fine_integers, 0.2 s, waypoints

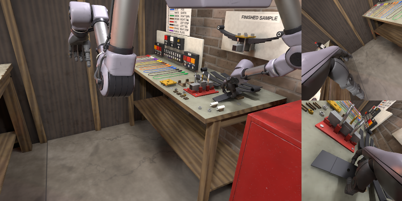R 300 -467 881, -3 -15 -99, 96 -26 1, 24, tips 14 17 111, 23 68 108, 5 45 63, -12 43 56, -28 40 51. L 439 298 1143, 0 0 -100, -100 0 0, 96, tips 15 12 123, 26 -105 124, 5 -106 125, -16 -106 122, -40 -102 103. Base. Camera -473 443 1353, 81 -41 -41, -45 -89 -1
30008,-46702,88140,24163,18406,-1699,2431,1414,1730,11064,2285,6809,10834,500,4514,6293,-1178,4295,5612,-2781,4045,5091,43944,29798,114275,-22211,22209,6,9600,1504,1198,12309,2592,-10543,12444,500,-10619,12530,-1612,-10633,12168,-3972,-10202,10318,0,0,0

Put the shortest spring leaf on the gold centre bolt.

31589,-47266,88240,23713,18883,-1550,928,1909,4122,9971,2184,5198,10132,500,4516,6284,-1169,4304,5614,-2762,4056,5093,43959,29769,114245,-22215,22214,6,9600,1500,1195,12309,2592,-10541,12444,500,-10617,12530,-1612,-10633,12168,-3972,-10201,10319,-4,3,-1
